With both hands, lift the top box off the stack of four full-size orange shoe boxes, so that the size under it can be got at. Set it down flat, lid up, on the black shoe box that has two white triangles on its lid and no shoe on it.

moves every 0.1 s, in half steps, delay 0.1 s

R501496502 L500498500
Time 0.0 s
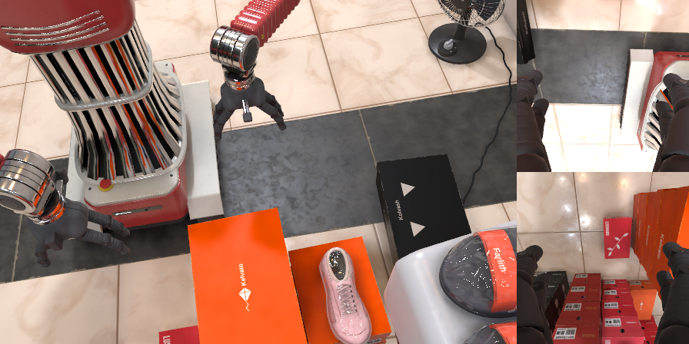C558 R403708342500600500599500514126t518426647i518574647m482574647r482426647e324655366 L475728424500600500401500486126t518574647i518426647m482426647r482574647e508673499

R500502500 L499500503
R498514501e503532501 L499510503e489524504
R499528503e502558499 L499526503e483546506
R501540502502500499500e503572495 L501538502502500499500e480560504
R501546502e503574495 L503548501503500501500e463582508
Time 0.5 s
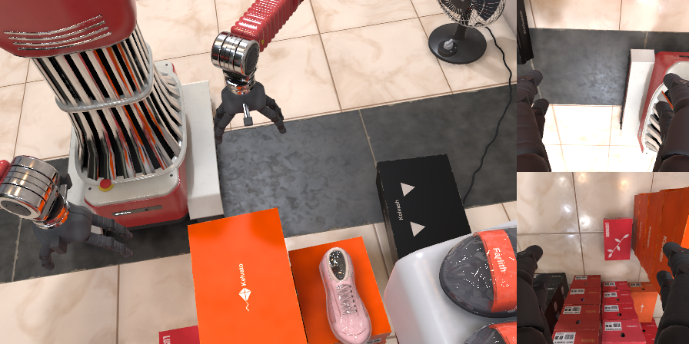C558 R403715342500600501599500514126t518426647i518574647m482574647r482426647e325666366 L475735424500600501401500486126t518574647i518426647m482426647r482574647e505682500

R501552502e503574497 L501558504504500501500e462578506
R499546503e503566495 L499558509506500500500e482556502
R500540500e502560493 L497552511508500499500e497538499
R500534500501500502500e503554491 L497544511507500502500e501534497
R501540502e503558491 L498550513507500502500e499534498
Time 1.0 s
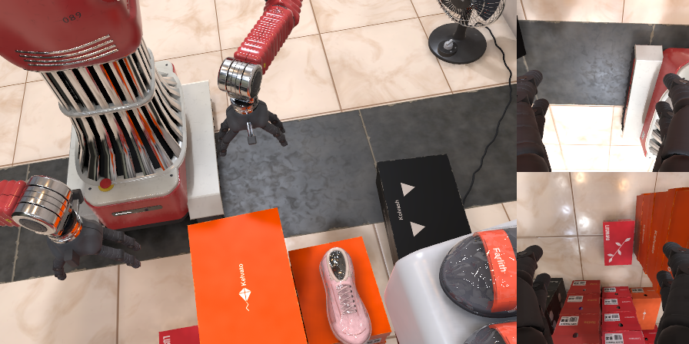C558 R403728343500600502599500514126t518426647i518574647m482574647r482426647e325683364 L475749426499600507401500486126t518574647i518426647m482426647r482574647e500697500

R501540502500500500500e501562491 L498554513509500501500e499536498
R498536501e499560492 L498552513509500501500e501534497
R498534501e501558491 L498548513507500502500e501532497
R500538500e504560492 L499550515509500501500e499534498
R500536500e504558492 L499548515508500499500e499534498
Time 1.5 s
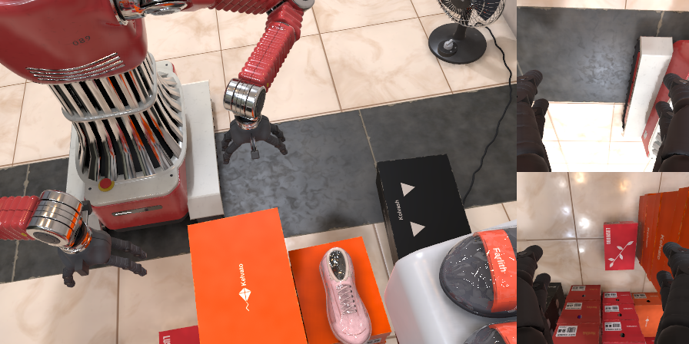C558 R402739343500600502599500514126t518426647i518574647m482574647r482426647e326699362 L474764430497599515401499486126t518574647i518426647m482426647r482574647e500706500

R501534502e504556492 L499546515508500499500e501532497
R501528502498500501500e504554492 L498540513507500502500e501530497
R500520500e508552491 L497532511505500503500e502528499
R499506498e506536494 L498516507e502518499
R500496500497500499500e504514499 L499504503502500499500
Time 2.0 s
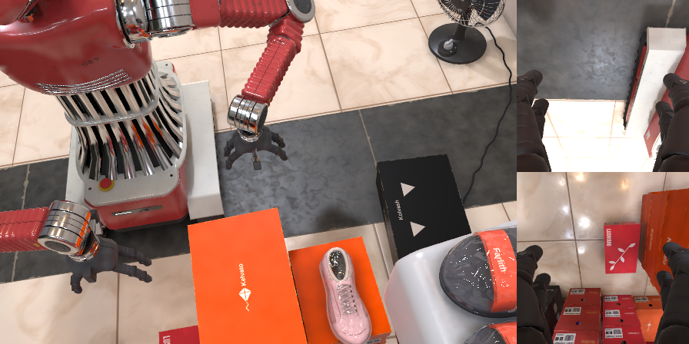C558 R402746342500600501599500514126t518426647i518574647m482574647r482426647e327713360 L474774433497598520401499486126t518574647i518426647m482426647r482574647e501713500

L501498502
hold
hold
hold
L522510497497496497500e517476501
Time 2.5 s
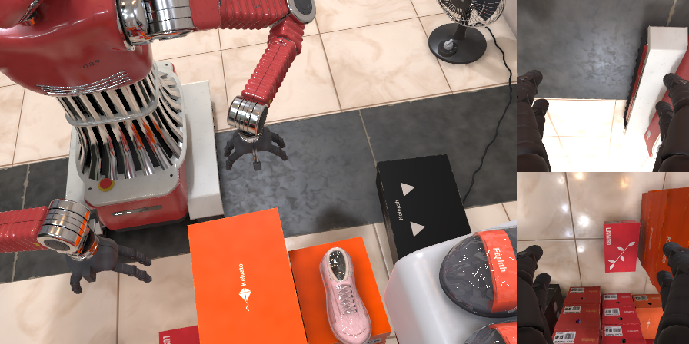C558 R402746342500600500599500514126t518426647i518574647m482574647r482426647e327713360 L474774433497598521401500486126t518574647i518426647m482426647r482574647e501713499

L549522490494490496500e520466504
L573532484491484492500e505480509
L588538479488480489500
L597542474487476485500
L604544470484472484500e476530504
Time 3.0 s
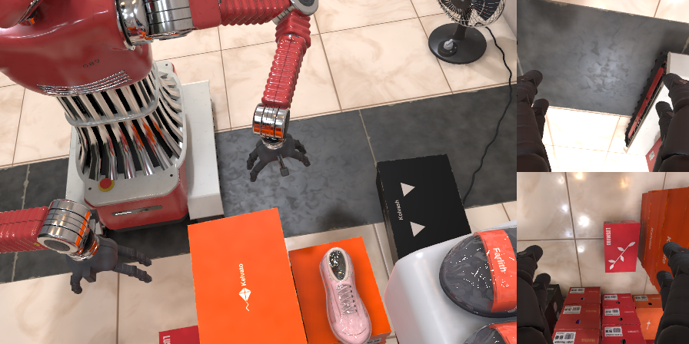C558 R402746342500600500599500514126t518426647i518574647m482574647r482426647e327713360 L494783428502599513405506471126t518574647i518426647m482426647r482574647e502710501

L607544467484468482500e474538498
L607542467483468480500
L604538465483468480500
L604536464481466481500
L605534461480466479500
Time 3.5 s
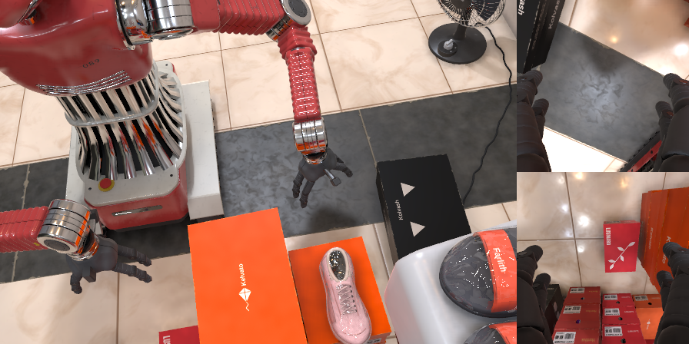C558 R402746342500600500599500514126t518426647i518574647m482574647r482426647e327713360 L523795419516599500420513442126t518574647i518426647m482426647r482574647e497719497

L605532461480464479500e492536465
L605532461480464479500e494536458
L607530460480464479500e494540449
L608528458478462478500e493542439
L607528454478462478500e494540430
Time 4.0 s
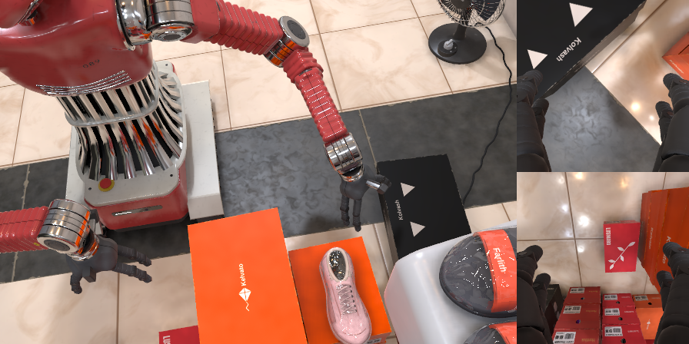C558 R402746342500600500599500514126t518426647i518574647m482574647r482426647e327713360 L552804408535593492446513417126t518574647i518426647m482426647r482574647e496730484

L604526451480464477500e496538417
L601528448480464479500e496534406
L593528444481466481500e498526393
L580526442484470482500e501514388
L562522446487478485500
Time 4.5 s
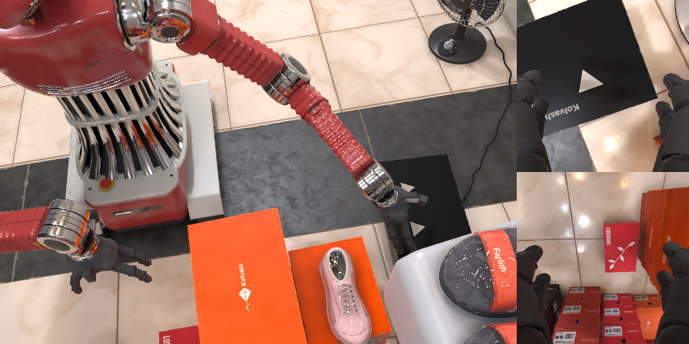C558 R402745342500600500599500514126t518426647i518574647m482574647r482426647e327713360 L579812394553584491477504403126t518574647i518426647m482426647r482574647e496736458

L541516457492486490500
L520508472
hold
hold
L500496500
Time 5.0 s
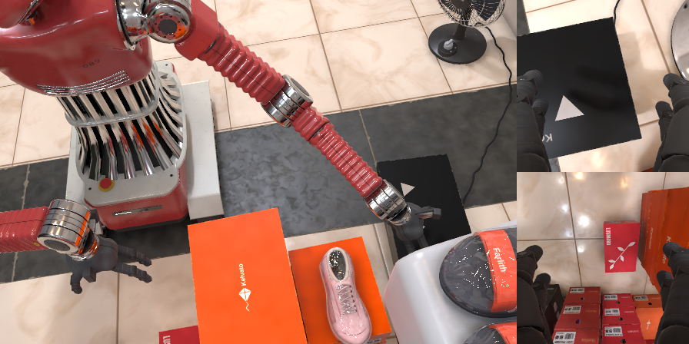C558 R402746342500600500599500514126t518426647i518574647m482574647r482426647e327713360 L585815388557582492483502401126t518574647i518426647m482426647r482574647e496736447

hold
hold
L502494499
hold
hold
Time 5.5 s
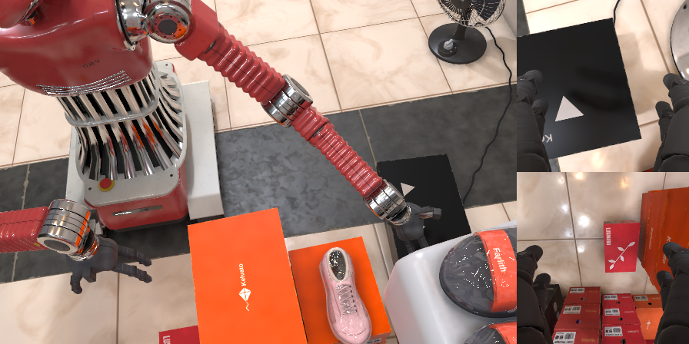C558 R402746342500600500599500514126t518426647i518574647m482574647r482426647e327713360 L585814388557582492483502401126t518574647i518426647m482426647r482574647e497736447

hold
L499516503
L497536503
L493552504
L496554506
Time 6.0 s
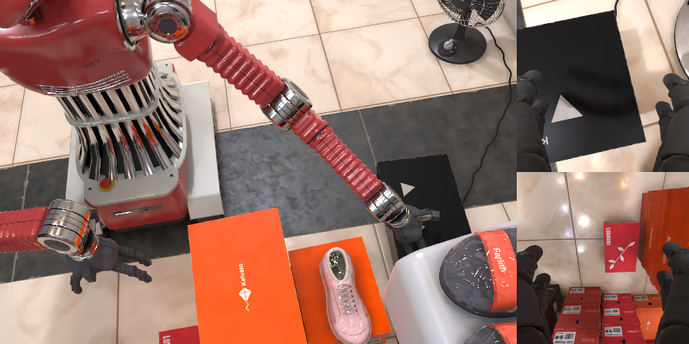C558 R402746342500600500599500514126t518426647i518574647m482574647r482426647e327713360 L584821389557582492483502401126t518574647i518426647m482426647r482574647e496736442

L496548512
L496534518
L486534528499496503500m500504502
L476532535495494504500m500506503
L467528540491492503500m500508504
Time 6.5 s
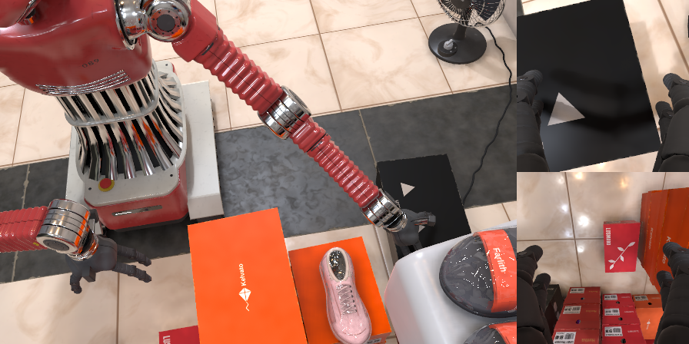C558 R402746342500600500599500514126t518426647i518574647m482574647r482426647e327713360 L583826392559581496484506401126t518574647i518426647m482419644r482574646e495736439

L462524544491492503500m500511505
L454524551491492505500m500513505r500495502
L447526557491494505500m500515506r500488505
L443526563m500515506r500481509e470522588
L440530562m500514505r500478510e459522581
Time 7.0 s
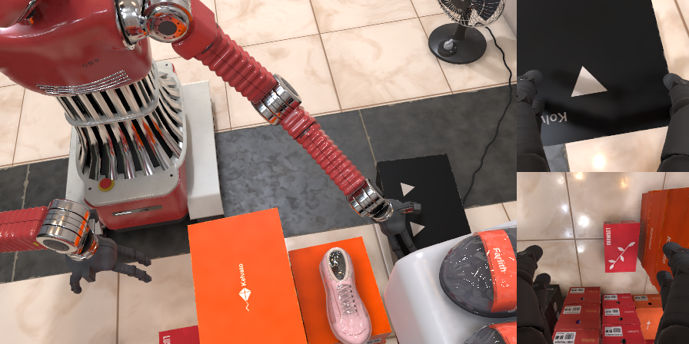C558 R402746342500600500599500514126t518426647i518574647m482574647r482426647e327713360 L575825401559581496488504401126t518574647i518426647m482423645r482588640e489742457

L440532562495500504500m500514505r500475511e449526569
L440534562497502503500r500476509e450520565
L440532562495504504500r500481507
L443530557491504505500r500501500
L443528557489506506500r500510497
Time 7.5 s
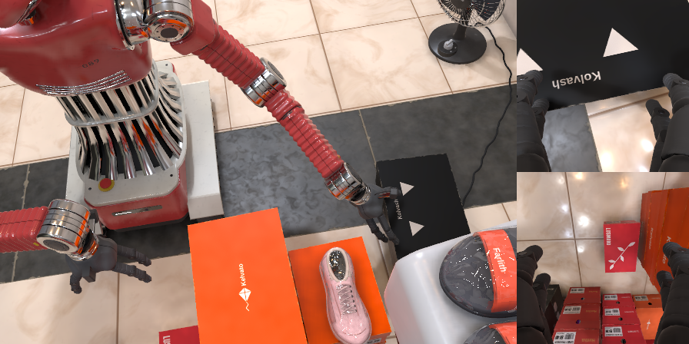C558 R402746342500600500599500514126t518426647i518574647m482574647r482426647e327713360 L562826413559580495482507402126t518574647i518426647m482426647r482563651e480745473

L443526557489506506500r500511496
L455508549488510502500m500503501
R500494500500500500500 L461494540492512501500m500494498
L463498540496512501500m500491497e483480556
L470496535498510501500e489480548
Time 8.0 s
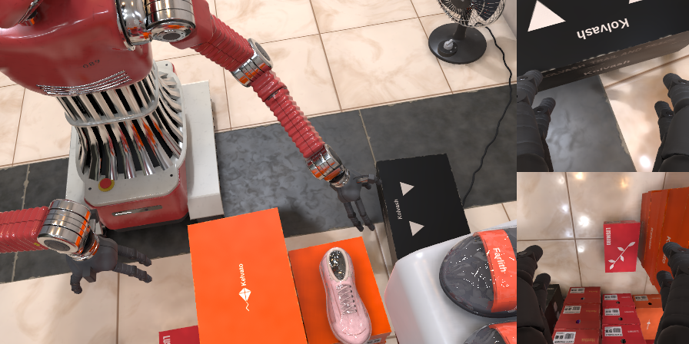C558 R403745342500600500599500514126t518426647i518574647m482574647r482426647e327713360 L549830426556582486473502404126t518574647i518426647m482430648r482573647e472742490

L478498528498510501500
R501500502 L482496521500508500500
L487476506
L496454493
L508432493e518474528
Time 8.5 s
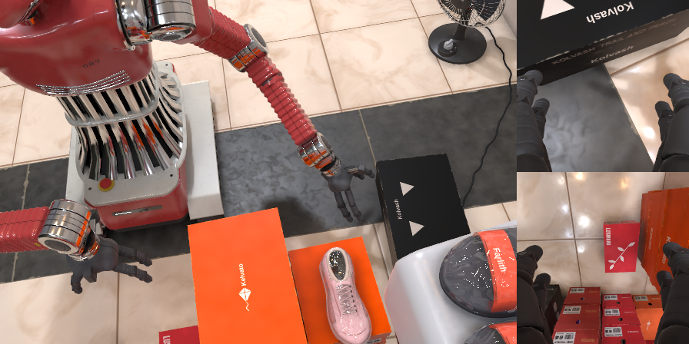C558 R403746342500600500599500514126t518426647i518574647m482574647r482426647e327713360 L545825429555582483468502405126t518574647i518426647m482427647r482573647e470739498

L523420499498502501500e534462533
L556440505497510503500e562450522
L589466506498516507500e592440503
L599484507497522509500e608430489
L590492506496524512500e607422479
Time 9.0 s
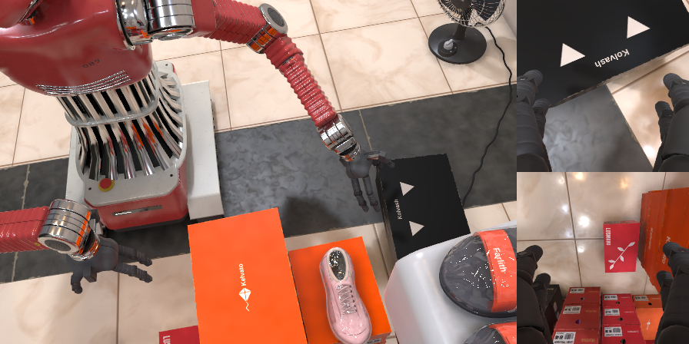C558 R403746342500600501599500514126t518426647i518574647m482574647r482426647e327713360 L561813429549584476458499409126t518574647i518426647m482427647r482574647e489725501

L582494505495522510500e599424467
L566494503496516508500e578436463
L551496502497512505500e560450463
L547498503497512505500e548470459
L551500500497510505500e530484458
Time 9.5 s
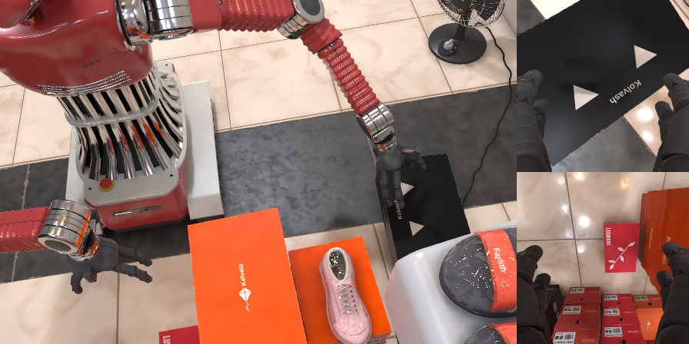C558 R403746342500600500599500514126t518426647i518574647m482574647r482426647e327713360 L578813430539586467445493417126t518574647i518426647m482426647r482573647e508709492

L555502494499506503500
L549502490499504503500
L525502494
hold
hold
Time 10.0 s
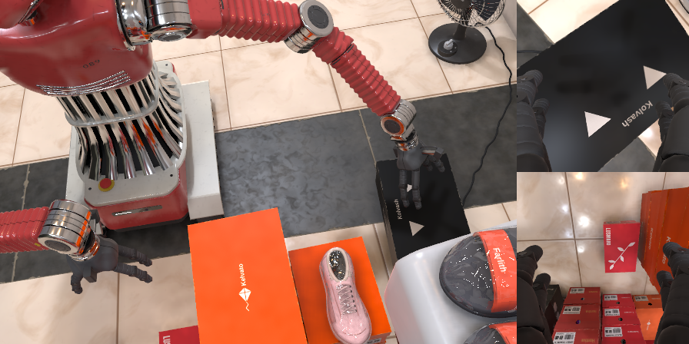C558 R403746342500600500599500514126t518426647i518574647m482574647r482426647e327713360 L588813428536586464442491419126t518574647i518426647m482426647r482573647e511713483

hold
hold
hold
L498498501
hold
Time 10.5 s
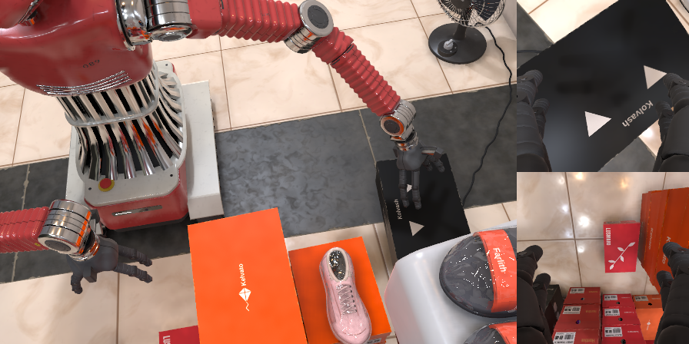C558 R403746342500600500599500514126t518426647i518574647m482574647r482426647e327713360 L588813428536586464442491419126t518574647i518426647m482426647r482573647e510713484

hold
hold
Le491510503
L500498500e482528502
Le475534502
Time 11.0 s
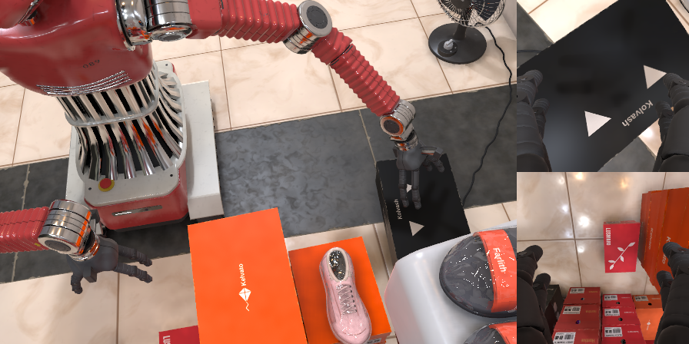C558 R403746342500600500599500514126t518426647i518574647m482574647r482426647e327713360 L588814428536586464442491419126t518574647i518426647m482426647r482573647e509715484

Le475536500
Le472536499
Le471538495
Le472536490
Le472536486
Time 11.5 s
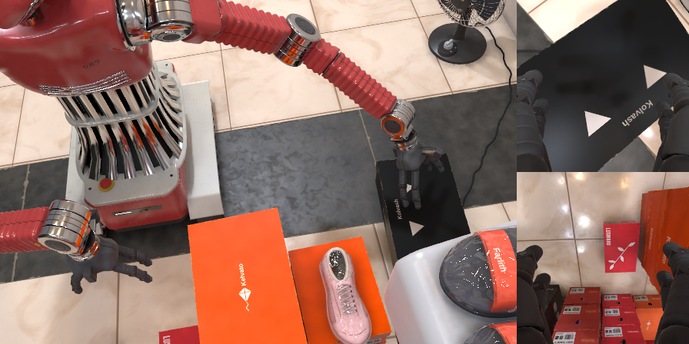C558 R403746342500600500599500514126t518426647i518574647m482574647r482426647e327713360 L588813428536586464442491419126t518574647i518426647m482426647r482573647e502725483

L495498516497496499500
L487498538496492499500
L483494552492484501500
L482496554485474501500
L483498552484468501500
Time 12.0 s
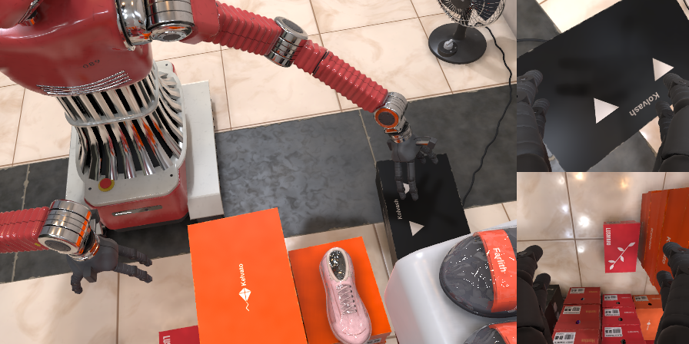C558 R403746342500600500599500514126t518426647i518574647m482574647r482426647e327713360 L585813438540584464452485413126t518574647i518426647m482426647r482573647e493728491

L485498549482468502500
L484498547482468502500
L483504552484468501500
L485526545485472501500
L488554533490480501500
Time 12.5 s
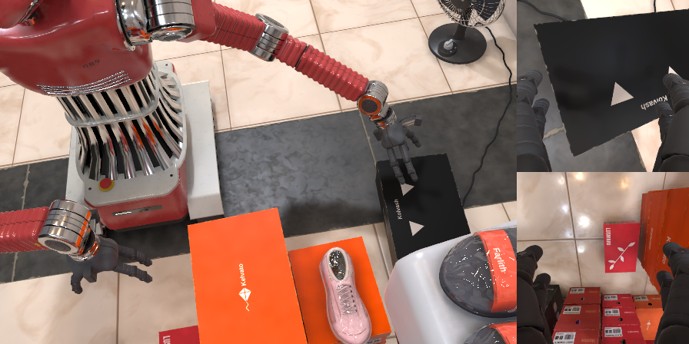C558 R403746342500600500599500514126t518426647i518574647m482574647r482426647e327713360 L581816451550579464479471407126t518574647i518426647m482426647r482573647e482733497

L492570513494488500500
L497574497
L500560481
L503534472
L494516475503496501500
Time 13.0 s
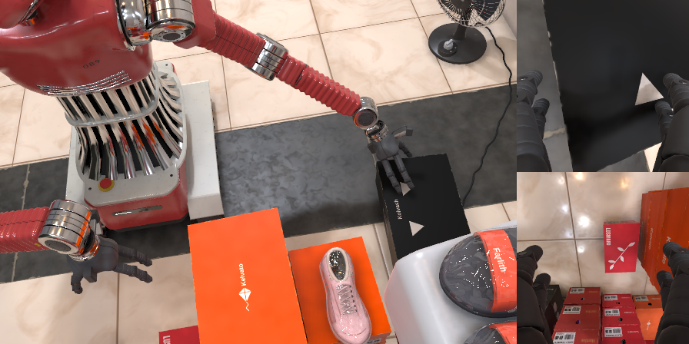C558 R403746342500600500599500514126t518426647i518574647m482574647r482426647e327713360 L580831449552578464484468407126t518574647i518426647m482426647r482575646e484739485

L480508484503492501500
L467506488503488501500
L460506486503484501500r500496502
L452506482502480499500r500495502
L448504477502478499500r500494503
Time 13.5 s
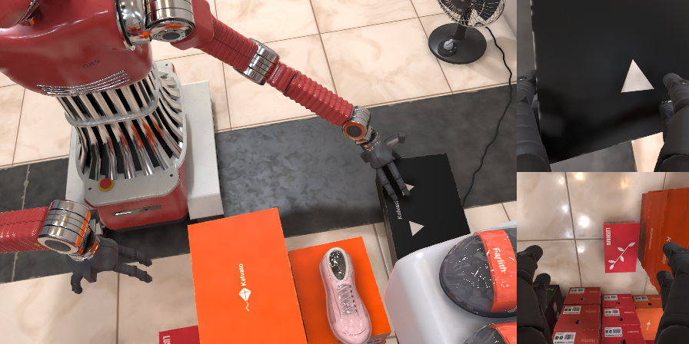C558 R403746342500600500599500514126t518426647i518574647m482574647r482426647e327713360 L573832445555578470496467406126t518574647i518425646m482424646r482578645e473744486

L444504476503474501500i500502501r500493503
L444502476504472501500m500503501r500492503
L442502477504472499500i500501500m500504501r500492503
L444504476502472499500m500504502r500491504
L446504476502472499500
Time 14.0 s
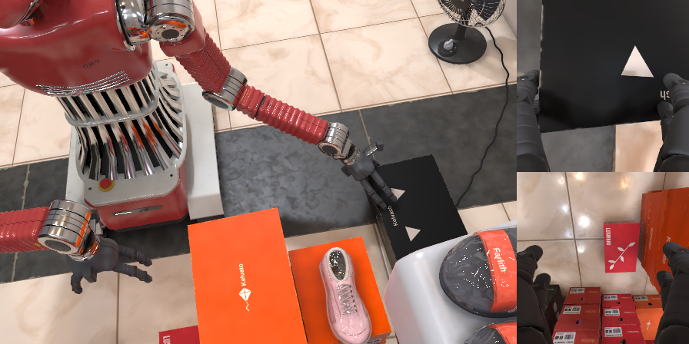C558 R403746342500600500599500514126t518426647i518574647m482574647r482426647e327713360 L559832440561578484518467407126t518574647i518427647m482422645r482576646e451754472

L448504475504474501500m500506503r500492503e434516427
L451504480504478501500m500503501r500492503
L463498483504480499500m500499500r500496501
L470494485502482499500i500503502r500503499
L475496489503484501500i500501501r500505498
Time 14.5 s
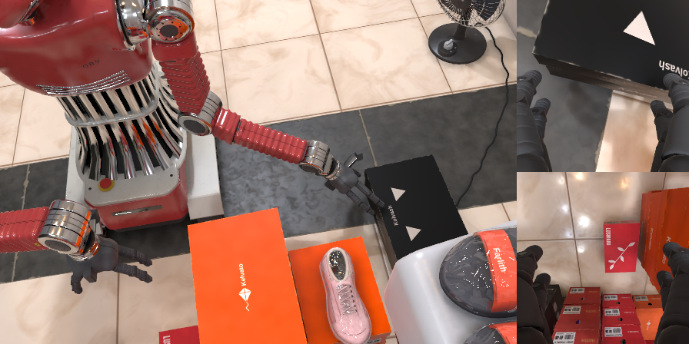C558 R403746342500600500599500514126t518426647i518574647m482574647r482426647e327713360 L548833434562578497536468412126t518574647i518426646m482426647r482569648e437757456

L484498495500490500500r500505498
L493498498500496500500
hold
hold
hold
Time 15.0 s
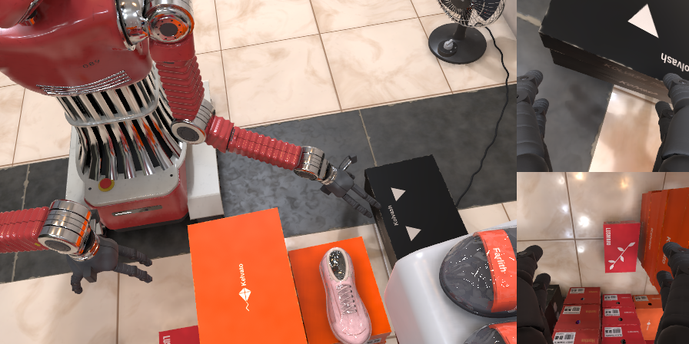C558 R403746342500600500599500514126t518426647i518574647m482574647r482426647e327713360 L546833433562579500540468414126t518574647i518426647m482426647r482574647e435757452

hold
hold
L502498499
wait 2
L501496502
hold
L502494506
L509488522500504500500
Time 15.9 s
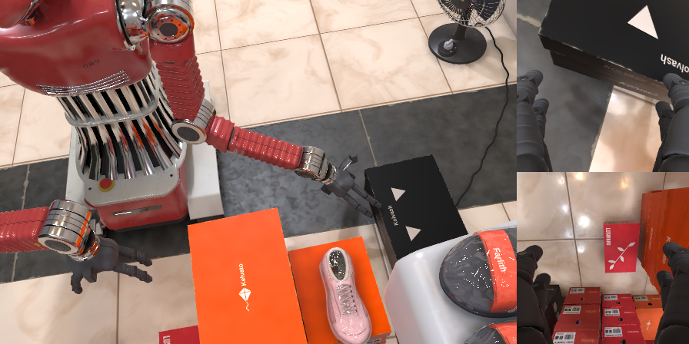C558 R403746342500600500599500514126t518426647i518574647m482574647r482426647e327713360 L546832434562579500540468414126t518574647i518426647m482426647r482574647e435757452

L518482541499512503500
L523476551499522504500
L524476553497530505500
L529478549497534505500
L537482541498534507500e568468610
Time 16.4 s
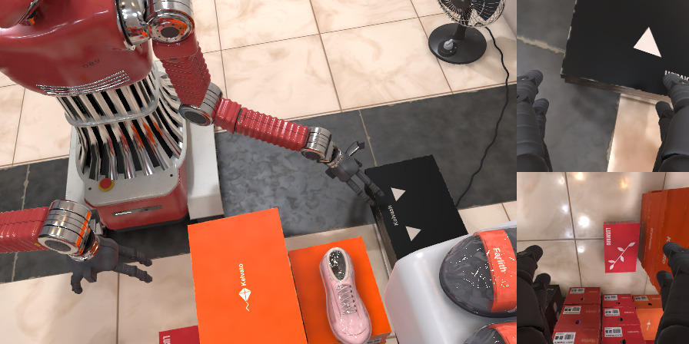C558 R403746342500600500599500514126t518426647i518574647m482574647r482426647e327713360 L551828444559580489525469408126t518574647i518426647m482426647r482574647e443754475

L547486529496534508500
L559492518496532508500
L570496508497526505500
L574504501499518504500
L560524491499508503500
